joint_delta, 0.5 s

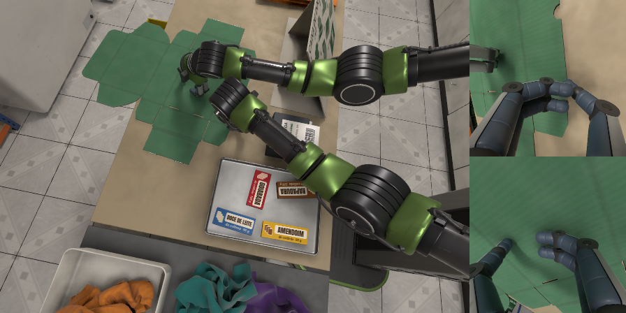R joints -1 47 40 -28 -50 -138, 800 -256 10, 8 -4 -100, -86 50 -9, 36, tips 0 -60 144, 12 -7 135, -12 -7 135. L joints -30 51 38 16 -98 4, 667 -178 31, 34 -42 -84, -84 26 -47, 0, tips 0 30 146, 12 19 116, -12 18 115. Torso joints 565. Base. Camera 590 201 727, 3 -34 -94, -97 -24 5

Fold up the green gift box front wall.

R504515464510503497487t500504501i500500500m500500500 L501504483496517496501t500487497i500500500m500500501 T499 B500500500
